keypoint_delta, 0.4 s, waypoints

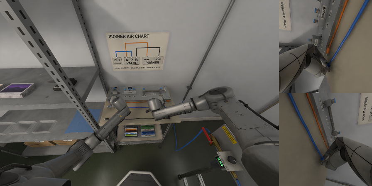R 216 653 498, 65 76 -1, 1 0 100, 0, tips 17 39 134, 18 61 135, 7 49 68, -11 47 61. L -257 654 508, -64 77 -1, 1 0 -100, 0, tips 17 -40 134, 18 -61 136, 7 -49 68, -11 -47 60. Base. Head 3 44. Camera 671, 0 70 72, 100 0 0

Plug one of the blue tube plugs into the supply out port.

R498481500500500497499501506t501514496i503486495m500500500r500500499 L500481500501500499501500499t502487496i502516494m500500500r500500499 B501500500 E497496
